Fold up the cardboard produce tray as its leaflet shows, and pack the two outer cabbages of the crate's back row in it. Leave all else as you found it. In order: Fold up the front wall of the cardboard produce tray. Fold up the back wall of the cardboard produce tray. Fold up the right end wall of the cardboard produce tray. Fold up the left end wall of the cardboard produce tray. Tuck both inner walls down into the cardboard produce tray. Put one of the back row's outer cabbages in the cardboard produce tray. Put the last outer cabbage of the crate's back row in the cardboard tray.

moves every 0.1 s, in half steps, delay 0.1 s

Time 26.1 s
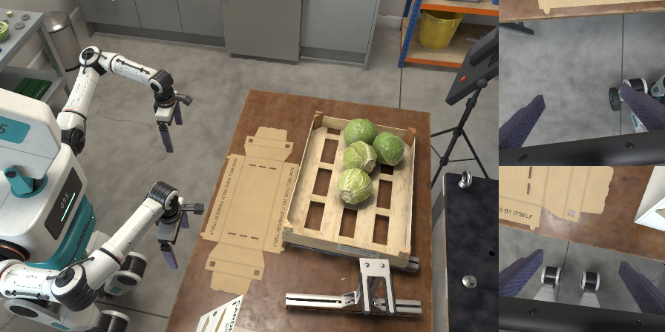C551 R435806422500600500485500401128e391743362 L418810539500600500485500401128e354749577

hold
B500500503
B500500510
B500500519
L499500502 B500500529
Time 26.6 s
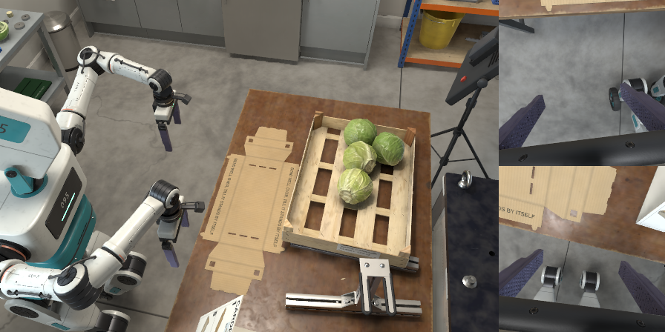C551 R436806426500600500488500401128e393743364 L416810542500600500488500401128e350749578

R501500503 B500500539
B500500548
L499500502 B500500555
B500500561
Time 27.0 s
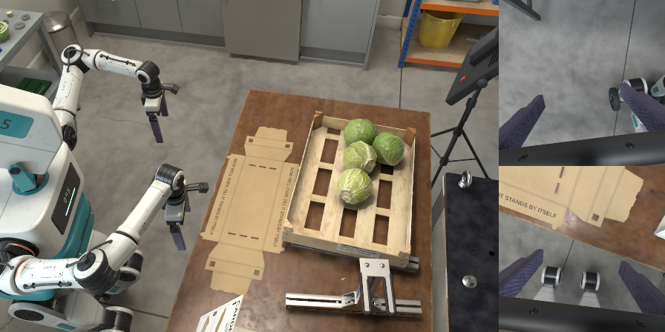C551 R437806440500600500500500400128e401743372 L403810553500600500500500400128e337749580

B500500567
R499500502 B500500572
B500500576
L497500501 B500500579
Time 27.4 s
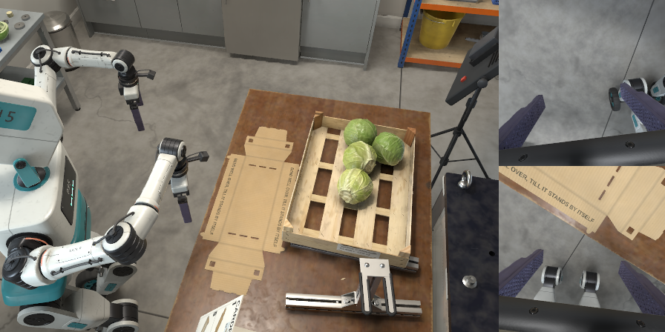C551 R436806466500600500521500402128e414743391 L379810569500600500521500402128e309750581

B500500580
B500500579
L500500500 B500500577
B500500575
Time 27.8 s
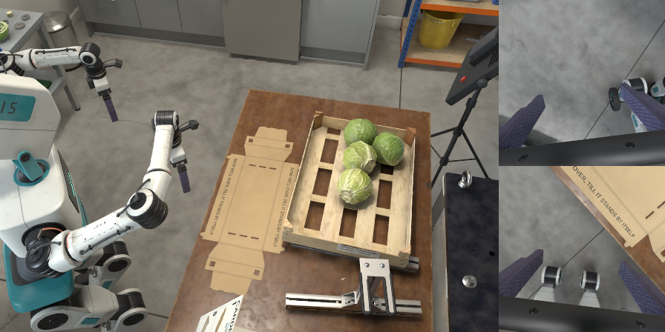C551 R426806497500600500547500412128e426743422 L343810581500600500547500412128e268750572

B500500572
B500500567
B500500561
B500500554
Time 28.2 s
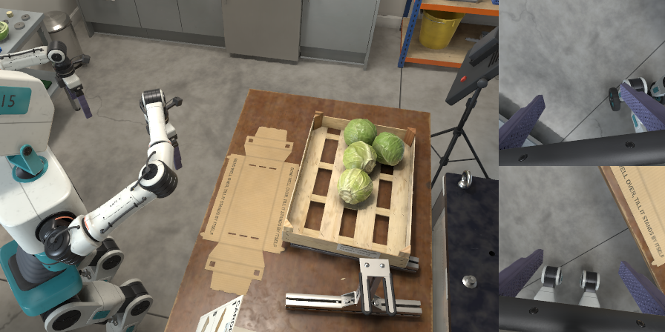C551 R414806516500600500562500422128e428743440 L318810583500600500562500422128e249750562

B500500546
R501500498 L502500501 B500500537
L503500499 B500500528
R503500499 B500500519
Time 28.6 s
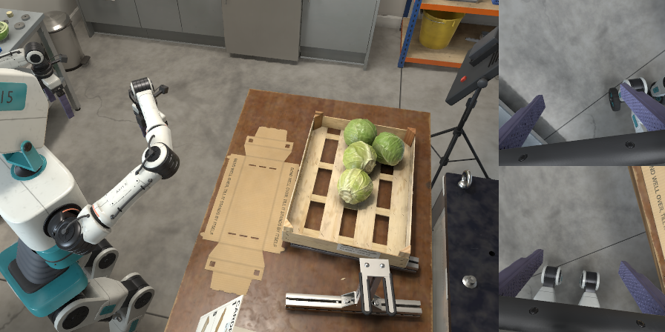C551 R404806528500600500572500431128e428743456 L300810582500600500572500431128e233750551

B500500509
L502500501 B501500498
R501500498 B505500488
B510500478
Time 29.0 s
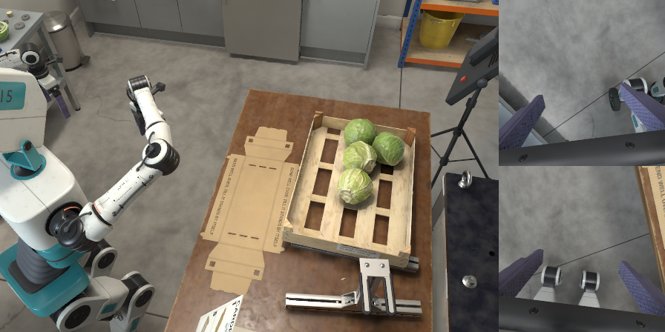C551 R404806529500600500573500431128e429743458 L299809582500600500573500431128e231749550

B515500468
L503500499 B518499459
R503500499 L503500499 B522499451
L503500499 B526499443
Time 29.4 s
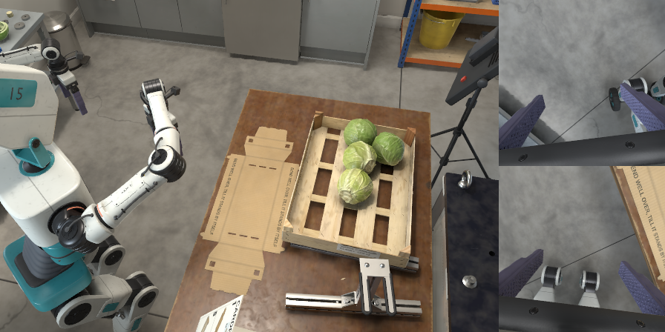C551 R417806525500600500566500424128e433743453 L318810588500600500566500425128e244749560

B529498436
R500502500 B531498430
B532498426
R501500498 B534497423
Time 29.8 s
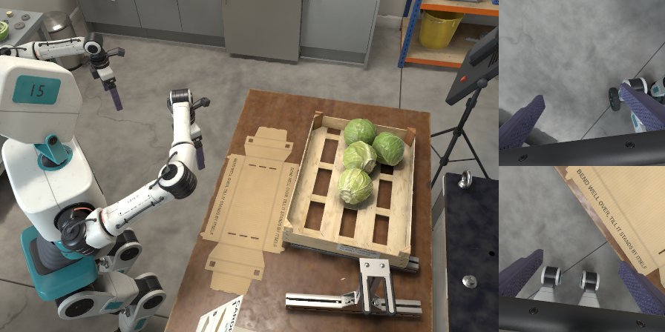C551 R441806511500600500549500413128e442743439 L356810594500600500549500413128e277748581

B535497422
L503500499 B535497421
B534498422
B533498425
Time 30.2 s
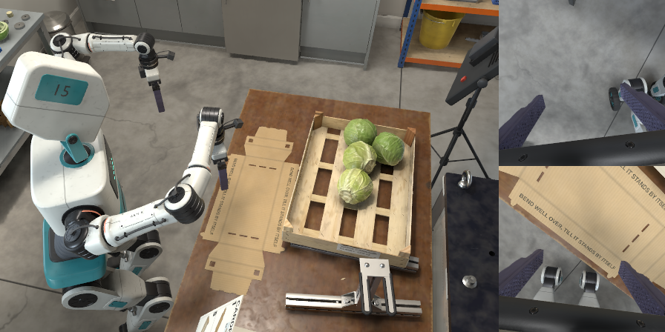C551 R465806490500600500527500404128e448743419 L403810590500600500527500404128e322748597

B531498429
B529498434
B526498440
R499500502 B523499447
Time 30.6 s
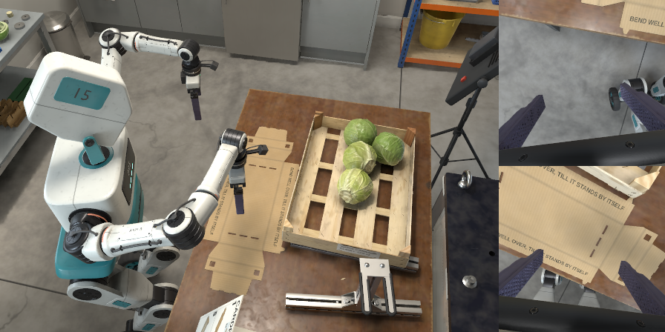C551 R481806467500600500505500400128e449743400 L441810578500600500506500400128e366748601

B520499456
L497500501 B516500465
B511500474
B507500484
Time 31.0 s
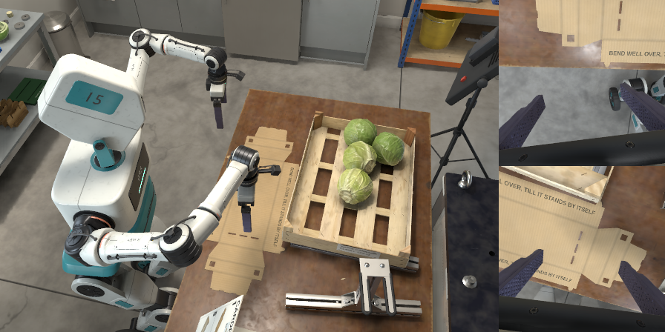C551 R489806451500600500492500400128e448743387 L464810566500600500492500400128e397748599

R498498503 L498500503
L499500502
hold
hold
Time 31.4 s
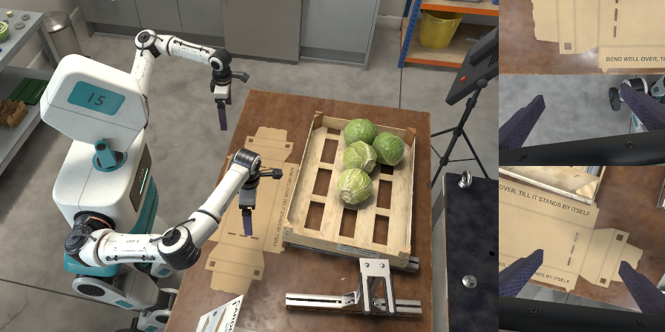C551 R489806450500600500491500400128e448743387 L465810565500600500491500400128e398749599

R501502498
hold
hold
R497502501500500500460 L497504501
R486508503500502500460 L485522504e486528510
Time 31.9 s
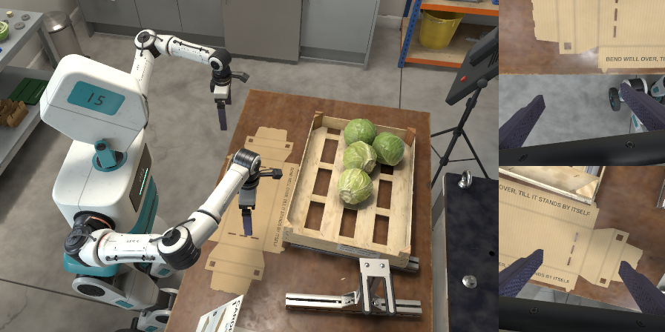C551 R489806450500600500491500400128e448743387 L465810565500600500491500400128e398749599

R474516507500502500460 L470542509e475538512
R466520508500504500500 L465552506
R458524508 L474558481500502500500
R454528508500504500460 L486560457502504501500
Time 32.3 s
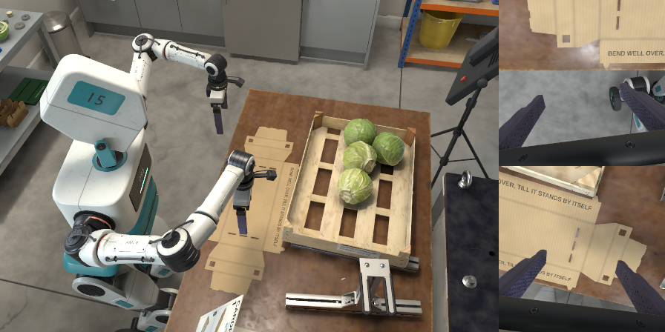C551 R483810451501600500489500401096e448744384 L460819566501600500491500400128e393755601

R464524507499504502460 L501542452502504501500
R477516506501504503472 L509518465
R482512505 L512506472
R483510503 L514504471500502500500e559636477
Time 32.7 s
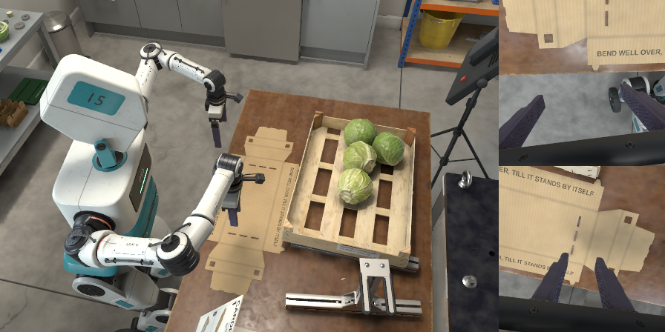C551 R476814453500600500486500401045e447744383 L460826557500600501488501401128e400770602

R483510503500502500500 L516502469
R481512504 L515504467
R471516507500502500500 L523504451502504501500e557524476
R461524508500504500500 L533506433502506501500e574506468
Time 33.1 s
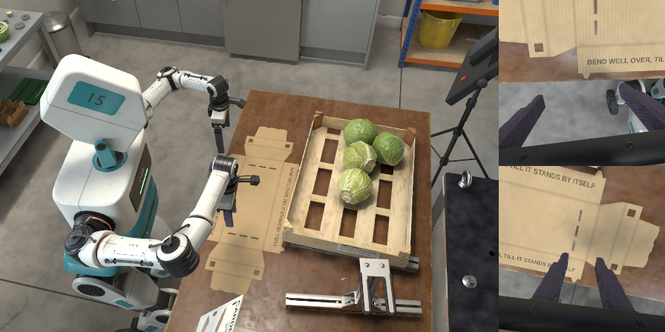C551 R472816453500600500485500401045e447745383 L463827551500600501488501401128e412791597

R456528509500504500500 L542504420500506500500e582500461
R452530511500504500500 L543506413500506500500e583500452
R448532513502506501500 L546506410501506498500e583496445
R449534512502506501500 L544506409499506497500e575486445
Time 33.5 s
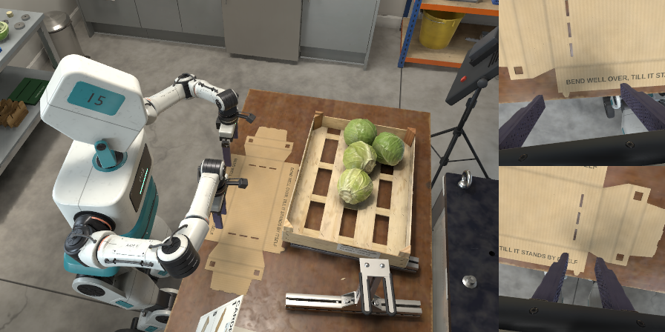C551 R463822456501600500482500402045e448745383 L472828534500600502483502401128e430792587

R450534510500506500500 L544508409498506499500e568478445
R451534513499506502500 L544510409498506499500e563470441
R452536511 L543516411498504499500e556466441
R456540509 L540524411498504499500e550462442
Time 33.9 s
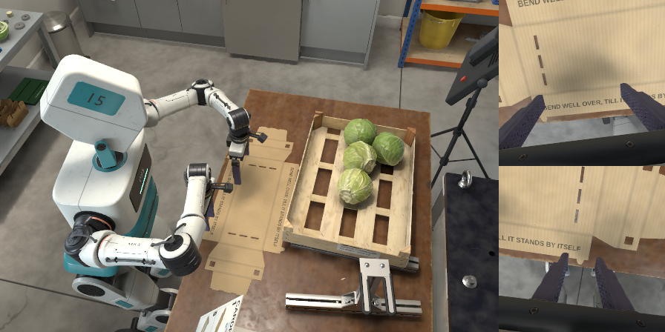C551 R450831458500600499477499403045e449747386 L483830512500600503478503402128e450785571

R463538509 L533534418e542470444
R469534506 L527542431e531490451
R481524504 L517534453
R492510502 L506518480
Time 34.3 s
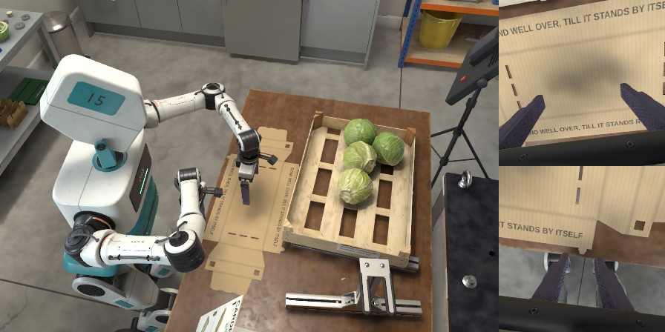C551 R443838460500600499477499403045e451749388 L489837497500600504477504403128e457781561

hold
hold
R500502500 L500504500
R500516500 L500522500
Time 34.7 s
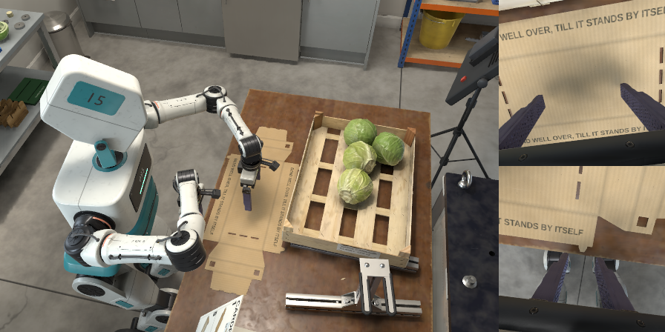C551 R442839460500600500477499403045e451750389 L490839494500600503477503403128e458782560

R502530501 L499542502
R502532501 L499544502
R500526500 L499534502
R498522499e502504504 L500522500
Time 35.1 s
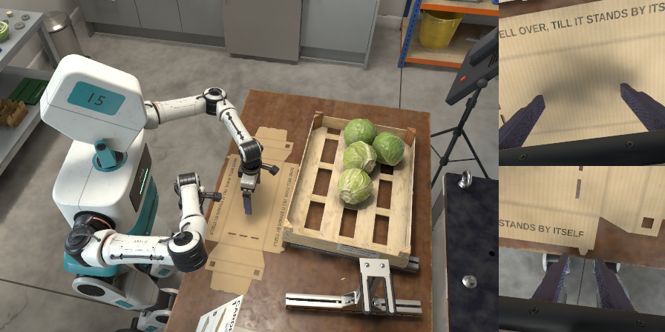C551 R442845460500600499477499403045e452753390 L490846494500600503477503403128e457786560

R500520500 L500516500
R501514498 L500514500
R500510500 L500514500
R500508500 L500518500
